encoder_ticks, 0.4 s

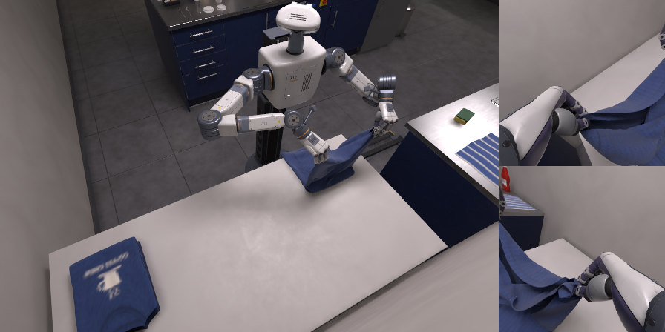R joints 94 58 -87 128 59 -55 67, 513 -110 276, 14 29 -94, 93 28 23, 0, tips 14 36 126, 20 51 126, 3 51 127, -13 46 122, -28 49 109. L joints 35 42 -11 131 54 -90 36, 503 193 275, 16 -28 -94, -95 20 -22, 0, tips 16 -39 125, 22 -51 126, 4 -48 126, -12 -47 122, -28 -49 110. Torso joints 694. Base. Camera 1020 -689 1183, -53 25 -81, 43 90 0
3122,2712,1056,3507,2714,1420,2814,0,14,36,126,20,51,126,3,51,127,-13,46,122,-28,49,109,2450,2523,1922,3534,2663,1021,2459,0,16,-39,125,22,-51,126,4,-48,126,-12,-47,122,-28,-49,110,694,0,0,2048

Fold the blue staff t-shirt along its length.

3103,2659,1051,3392,2740,1448,2754,0,17,59,118,20,41,122,4,44,123,-13,46,122,-28,49,109,2492,2495,1877,3424,2642,1058,2403,0,16,-57,119,20,-40,122,4,-44,124,-12,-47,122,-28,-50,109,694,0,0,2048
